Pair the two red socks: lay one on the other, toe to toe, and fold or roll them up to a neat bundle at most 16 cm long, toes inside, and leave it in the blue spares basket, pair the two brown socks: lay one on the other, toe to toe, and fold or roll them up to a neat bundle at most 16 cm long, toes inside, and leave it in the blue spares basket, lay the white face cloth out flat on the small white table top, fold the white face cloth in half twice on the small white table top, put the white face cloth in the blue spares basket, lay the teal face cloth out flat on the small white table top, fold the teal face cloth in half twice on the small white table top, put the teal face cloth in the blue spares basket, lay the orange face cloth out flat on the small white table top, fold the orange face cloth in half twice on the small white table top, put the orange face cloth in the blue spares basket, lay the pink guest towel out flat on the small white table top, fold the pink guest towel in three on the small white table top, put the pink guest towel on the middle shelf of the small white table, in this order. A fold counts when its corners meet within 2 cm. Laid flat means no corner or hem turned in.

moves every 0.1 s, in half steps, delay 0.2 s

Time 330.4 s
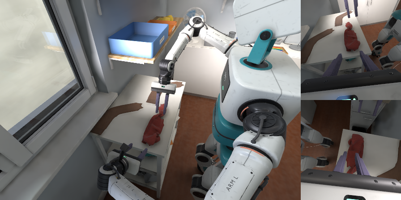C541 R511656401487593467404496528032e562564479 L483666352526564572594500466069e522602262

R516564518506500499500
R510550515504500498497e492528501
R505536511e497534508
R501520506e499522506
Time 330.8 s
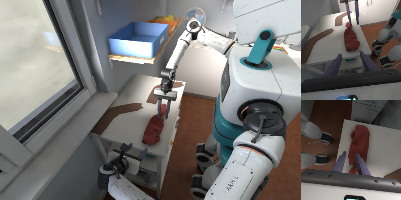C541 R515671404488595470404497527037e560568478 L483666352526564572594500466069e522602262

Re500508502
hold
hold
R500500500
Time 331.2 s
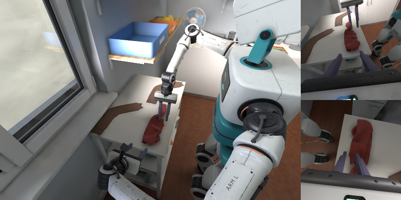C541 R516676406489595471404497527034e560573480 L483666352526564572594500466069e522602262

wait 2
R502510500506500499500
R502522500510500497500
R500530498512500497500e477516473
R500534496515500496500e476528475
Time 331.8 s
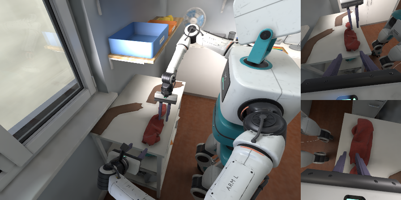C541 R516678406489596474404497527034e559573478 L483666352526564572594500466069e522602262

R500530498512500497500e480522478
R500520498510500499500
R500510500
hold
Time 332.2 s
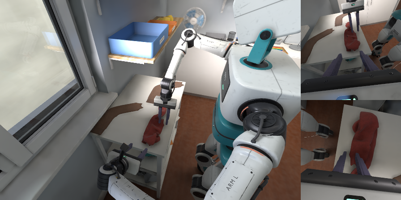C541 R516684405492598483404497527034e554577473 L483666352526564572594500466069e522602262

hold
hold
R500500500500500498500
R500502500
R500506500
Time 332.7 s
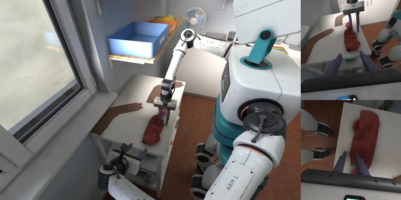C541 R516685405492598484404496527034e553577472 L483666352526564572594500466069e522602262

R500506500
R500506500
R500506500
R500506500
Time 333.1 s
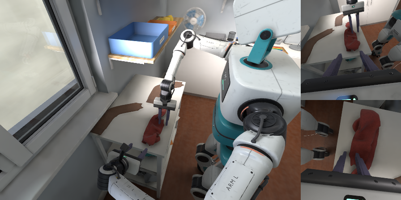C541 R516686405493598484404497527034e553578471 L483666352526564572594500466069e522602262

R500504500
R500504500500500500483
hold
hold
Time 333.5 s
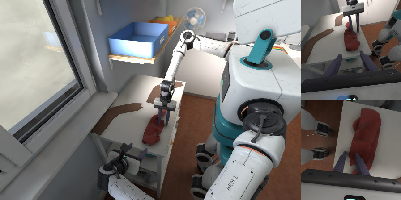C541 R516687405493598484404497527034e552579471 L483666352526564572594500466069e522602262

hold
hold
R500502500
R500504500500500500483
hold
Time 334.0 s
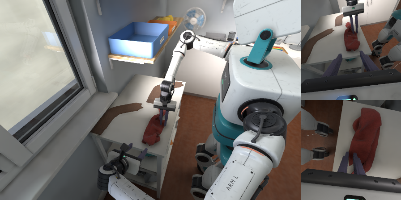C541 R516687405493598484404497527017e552579471 L483666352526564572594500466069e522602262

R500502500
R500504500
R500506500
hold
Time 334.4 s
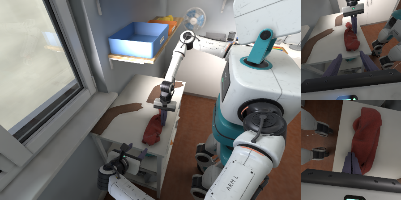C541 R516688405493598484404497527002e552579471 L483666352526564572594500466069e522602262

R500504500
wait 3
R498492502500500502500
R496480504
R494466503
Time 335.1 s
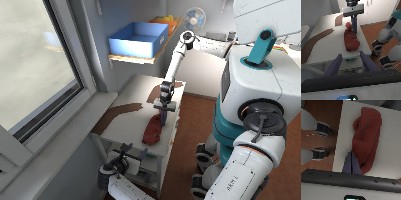C541 R516688405493598484404497527002e552580471 L483666352526564572594500466069e522602262

R494458503
R495456508
R497456514
R498456518498500500500
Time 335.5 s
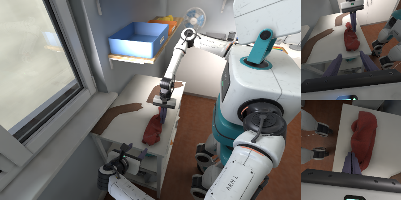C541 R515682406492598484404496527002e554576473 L483666352526564572594500466069e522602262

R498456520496500500500
R499460524496500502500
R499464526496500502500
R503468532496500502500
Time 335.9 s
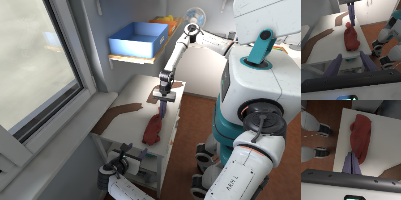C541 R514672410491598483404496527002e558571477 L483666352526564572594500466069e522602262

R506474537496500500500
R510488541
R513500544e529498525
R515508544e528502523
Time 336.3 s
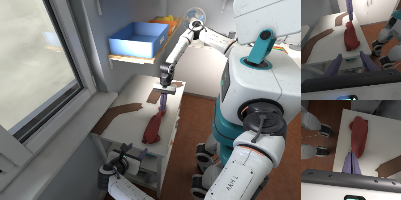C541 R515665417490597480404496527002e566569485 L483666352526564572594500466069e522602262

R513512544e528506523
R514518542e526512523
R516520540e528510523
R516528536
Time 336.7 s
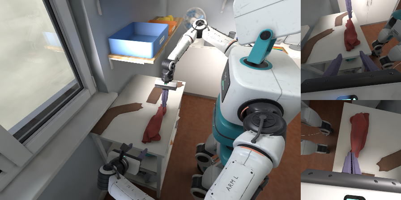C541 R518666426490597479404496527002e573570490 L483666352526564572594500466069e522602262

R515534532e522526520
R513538528e520540520
R510540521e513532513
R506534515
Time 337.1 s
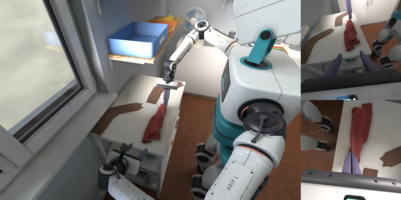C541 R521672434490597479404496527002e578574495 L483666352526564572594500466069e522602262

R503524508
R502512504
hold
hold
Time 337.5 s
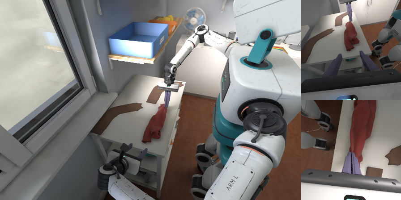C541 R523679437491597479404496527002e580579497 L483666352526564572594500466069e522602262

hold
hold
R495486491498500502500
R490470483496500502500
R487454472496500502500
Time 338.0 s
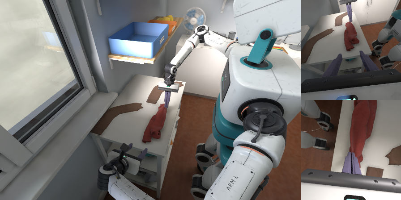C541 R523678437490597479404496527002e580579497 L483666352526564572594500466069e522602262

R486446464496500500500
R484440460494500501500
R484440458494498501500
R485442456494500501500e486474484
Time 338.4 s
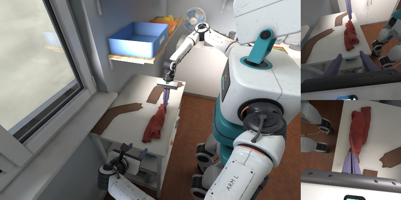C541 R519667430489596475404496528002e579575496 L483666352526564572594500466069e522602262

R485446456494500501500e486472484
R486446458494500501500
R486446462494500501500
R482448460
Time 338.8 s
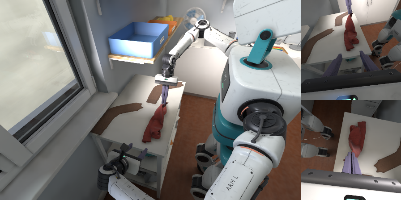C541 R517656422488595472404496527002e576571493 L483666352526564572594500466069e522602262

R476448457496500502500
R477448455494500501500
R480448458494500501500
R480446458494500501500
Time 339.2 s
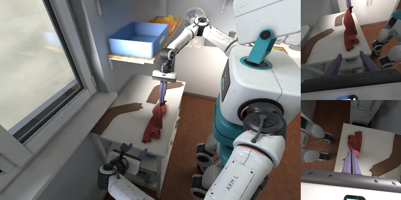C541 R512644413487594469404496528002e573566489 L483666352526564572594500466069e522602262

R480444458494500503500
R482442462494500503500
R486440466494500501500e492476481
R485438468494500501500e494472479
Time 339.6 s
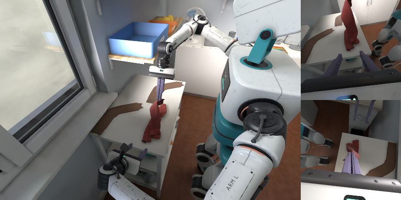C541 R508632404486592465404496528002e569563485 L483666352526564572594500466069e522602262

R486436466494500503500
R485438468492500503500
R485440470492500501500
R487440470492500501500
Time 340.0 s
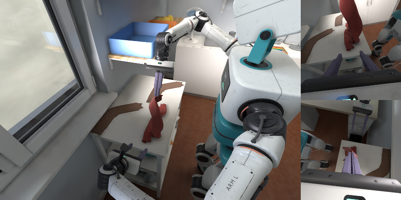C541 R505618397484590460404495528002e567557481 L483666352526564572594500466069e522602262

R487440470492500503500
R487438470492500503500
R487438470492500503500
R485436472490500503500
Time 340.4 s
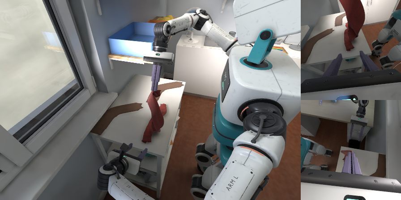C541 R502604390483588455404496528002e566554477 L483666352526564572594500466069e522602262

R487434472490500503500
R489432475490500503500
R490432477490500503500e498478480
R494446483492500503500
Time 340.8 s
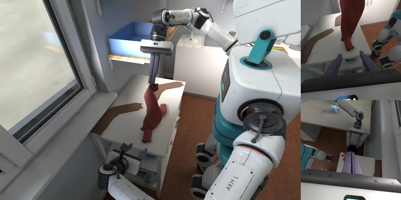C541 R499590384481584449404496528002e564552473 L483666352526564572594500466069e522602262

R497462488
R499480494
R500494498498500500500
hold
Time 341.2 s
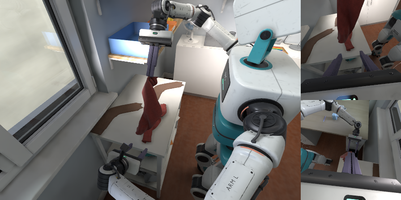C541 R498579381480581445404495528002e564548470 L483666352526564572594500466069e522602262

R500500502
hold
hold
hold
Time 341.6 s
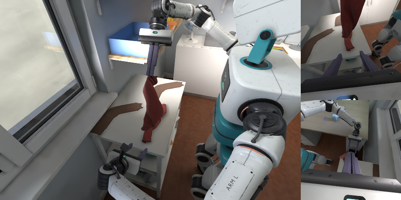C541 R498579381480581444404496528002e564548470 L483666352526564572594500466069e522602262

hold
hold
hold
hold
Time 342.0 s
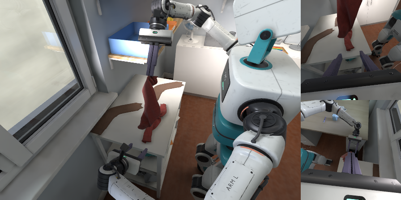C541 R498579381480581444404496528002e564548470 L483666352526564572594500466069e522602262

hold
hold
hold
hold
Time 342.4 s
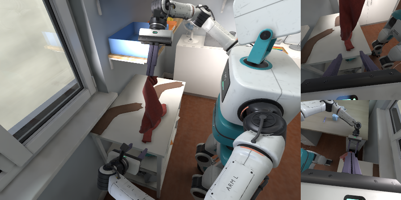C541 R498579381480581444404496528002e564548470 L483666352526564572594500466069e522602262

hold
hold
hold
hold
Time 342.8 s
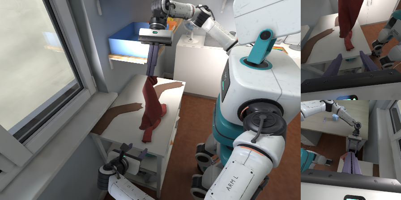C541 R498579381480581444404496528002e564548470 L483666352526564572594500466069e522602262

hold
hold
hold
hold
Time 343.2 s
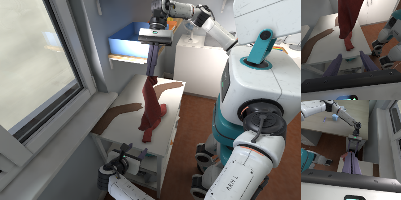C541 R498579381480581444404496528002e564548470 L483666352526564572594500466069e522602262

hold
hold
hold
hold
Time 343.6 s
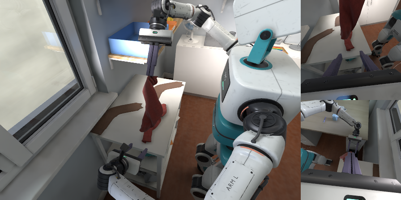C541 R498579381480581444404496528002e564548470 L483666352526564572594500466069e522602262

hold
hold
hold
R500514496
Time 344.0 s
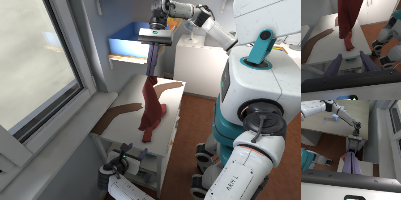C541 R498579381480581444404496528002e564548470 L483666352526564572594500466069e522602262

R501528490
R499542488
R498548486
R498542486
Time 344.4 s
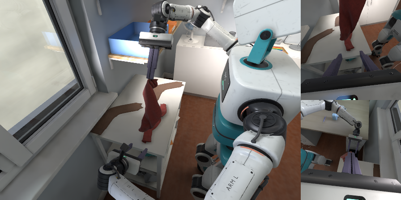C541 R498583380480581444404496528002e563549470 L483666352526564572594500466069e522602262

R497528490
R499512494
R500504498
hold
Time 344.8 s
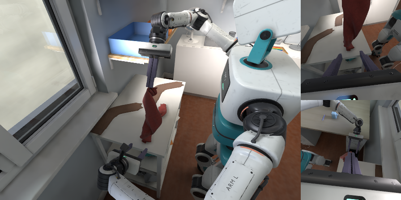C541 R497591377480581444404496528002e561552470 L483666352526564572594500466069e522602262

hold
hold
hold
hold
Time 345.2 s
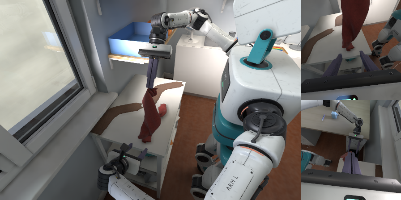C541 R497591377480581444404496528002e561552470 L483666352526564572594500466069e522602262

hold
R509506493502500500500
R519516488
R521528492504500498500
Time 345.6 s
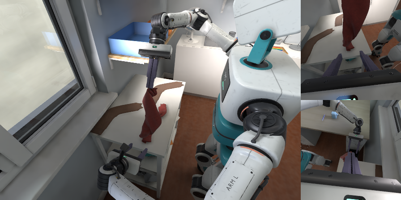C541 R497591377480581444404496528002e561552470 L483666352526564572594500466069e522602262

R518540502506500499500
R512548515506500499500
R509548527504500496500
R509548531504500496500e510508519
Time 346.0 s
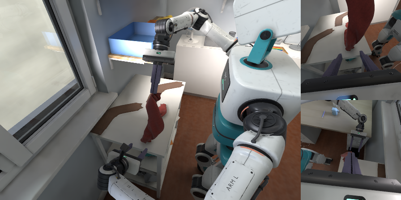C541 R501598376480583448404495528002e562552471 L483666352526564572594500466069e522602262

R509546531506500499500e510504517
R511542531506500499500
R513544534506500499500
R511544531506500499500
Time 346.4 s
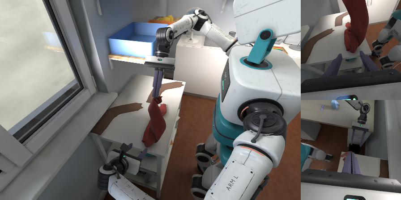C541 R503609382482585451404496528002e564554475 L483666352526564572594500466069e522602262

R509542531504500498500
R509544533504500498500
R511544533504500498500
R509544533504500498500
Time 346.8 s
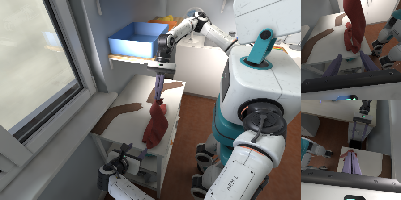C541 R506618389483587454404496528002e566558480 L483666352526564572594500466069e522602262

R509542533504500498500
R508540535504500498500
R508538535504500498500
R508538537504500498500
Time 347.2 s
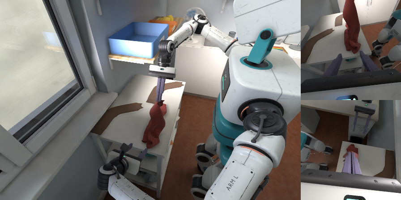C541 R508628397483588456404496528002e568562484 L483666352526564572594500466069e522602262

R510540537506500499500e514510516
R510540535506500499500e513510513
R510540535504500498500e513510513
R510540535504500498500
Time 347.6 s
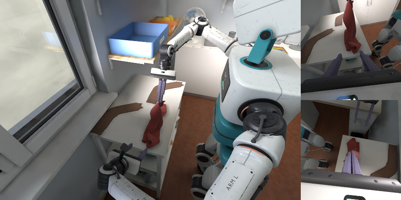C541 R510637405484590459404496528002e571565488 L483666352526564572594500466069e522602262

R513540534504500498500
R513540534504500498500
R512540536506500499500
R510540539
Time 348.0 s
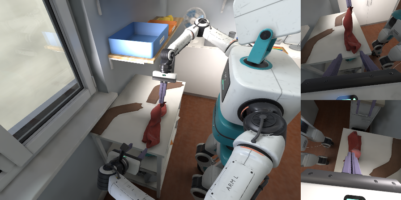C541 R513647413485591462404496527002e575569492 L483666352526564572594500466069e522602262

R508540539504500498500
R508542535504500498500
R511544531506502499500
R511542531506502499500
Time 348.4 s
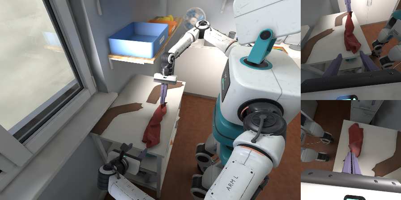C541 R515654420486593465404496527002e577572494 L483666352526564572594500466069e522602262

R511542531504500498500
R511542533504500498500
R511542533506500499500e506508505
R511542531e506508505
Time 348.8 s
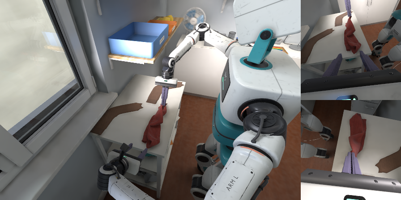C541 R517664427487594468404496528002e579576496 L483666352526564572594500466069e522602262

R509540531504500500500
R513542530506500499500
R515542528506500499500
R510534521504500498500
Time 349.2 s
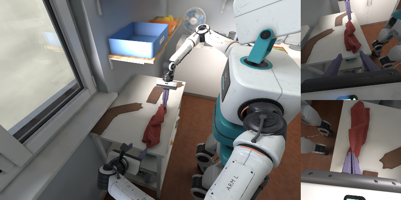C541 R520673434488595472404496527002e581578497 L483666352526564572594500466069e522602262

R506526515
R503514508
hold
hold
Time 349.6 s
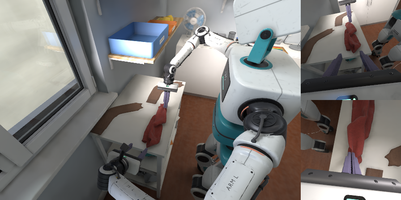C541 R522680438489596474404496527002e581581498 L483666352526564572594500466069e522602262

hold
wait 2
L507500511496500502496
L518500524490498503489
L529502533485498504500
